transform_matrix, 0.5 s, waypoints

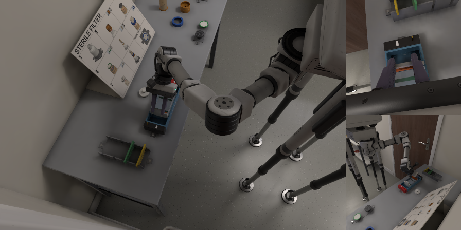R 668 211 874, -1 65 -76, 100 0 -1, 31. Base. Camera 424 632 1778, 18 -41 -89, -95 -32 -4
matrix: 0.000 1.000 -0.008 0.668 0.761 0.005 0.649 0.211 0.649 -0.006 -0.761 0.874; gripper: 0.031
base: 0.000 0.000 0.000

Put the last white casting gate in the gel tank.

matrix: 0.000 1.000 -0.007 0.667 0.761 0.004 0.649 0.211 0.649 -0.005 -0.761 0.866; gripper: 0.045
